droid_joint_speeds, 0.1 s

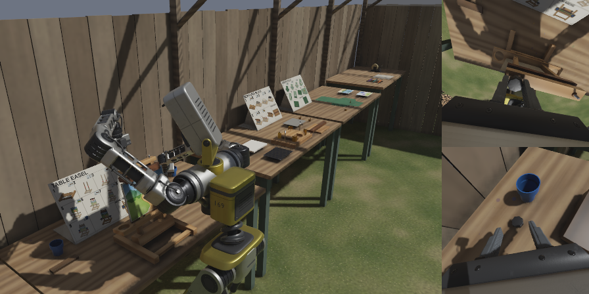R joints 86 26 -123 53 62 -54 -86, 661 -350 58, 46 -45 -76, -70 -71 0, 55. L joints 136 27 -118 85 -41 99 52, 409 137 384, -21 0 -98, 6 -100 -1, 29. Torso joints 369. Base. Camera -760 1025 1036, 55 -75 -38, -81 -59 0

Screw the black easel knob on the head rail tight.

[-0.01, 0.00, 0.00, -0.01, 0.00, 0.01, 0.01, 0.50, -0.26, 0.14, 0.41, 0.05, -0.24, 0.15, -1.75, 0.83, 0.006, 0.000, 0.000, 0.00]
